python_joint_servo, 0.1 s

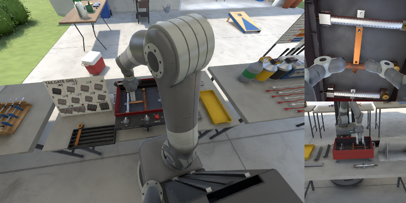R joints -23 13 -5 115 -15 62 6, 494 149 182, -1 0 -100, 99 -10 -1, 32, tips 0 -29 158, 30 124 157, 0 26 160, -30 125 157. Torso joints 655. Base. Head -15 55. Camera 10 138 774, 55 -15 -82, -26 -97 0
arm.servo_j([-0.409, 0.230, -0.091, 2.002, -0.257, 1.075, 0.110])
arm.gripper.move(0.032)
arm.move_thumb(0.000, -0.029, 0.158)
arm.move_index(0.030, 0.124, 0.157)
arm.move_middle(0.000, 0.026, 0.160)
arm.move_ring(-0.030, 0.125, 0.157)
torso.move(0.655)
base.move(0.000, 0.000, 0.000)
head.move(-0.263, 0.960)

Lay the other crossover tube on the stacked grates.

arm.servo_j([-0.398, 0.266, -0.098, 2.018, -0.233, 1.005, 0.138])
arm.move_index(0.030, 0.125, 0.157)
arm.move_ring(-0.030, 0.124, 0.157)
head.move(-0.265, 0.959)
